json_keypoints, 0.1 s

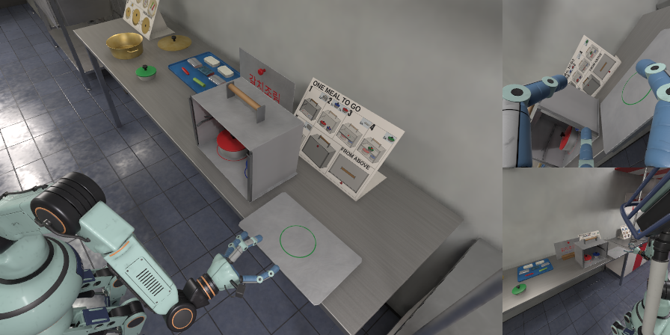R 493 -442 181, 99 5 9, 9 0 -100, 109, tips 0 -35 147, 64 37 147, -68 39 147. Base. Camera 227 -761 938, 41 54 -73, 80 -59 1
{"arm": {"points": [373.5, -447.9, 169.3, 486.8, -442.5, 244.9, 498.9, -442.5, 116.1], "thumb": [0.0, -35.4, 146.7], "index": [64.3, 37.3, 146.7], "middle": [-67.8, 39.2, 146.7]}, "base": [0.0, 0.0, 0.000]}

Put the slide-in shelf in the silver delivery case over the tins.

{"arm": {"points": [373.5, -447.9, 167.8, 486.7, -442.4, 243.5, 498.9, -442.5, 114.6], "thumb": [0.0, -35.3, 146.7], "index": [64.3, 37.0, 147.6], "middle": [-68.4, 39.3, 146.9]}}
